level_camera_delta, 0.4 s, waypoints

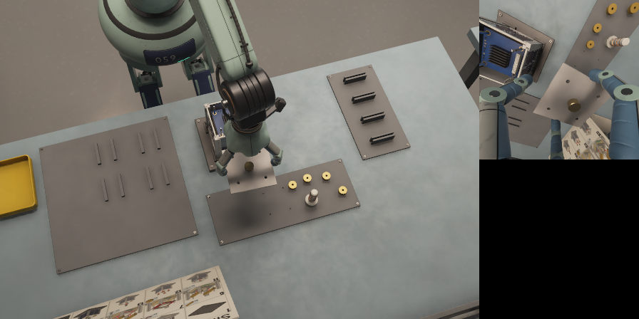R 15 985 453, 0 100 -1, 22 0 -98, 101, tips 0 -55 148, 56 25 147, -54 23 147. Base. Camera 1136, 0 91 41, 100 0 0

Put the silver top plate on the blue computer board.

R464480580501496500485t500500500i481496500m517498500 B500500500
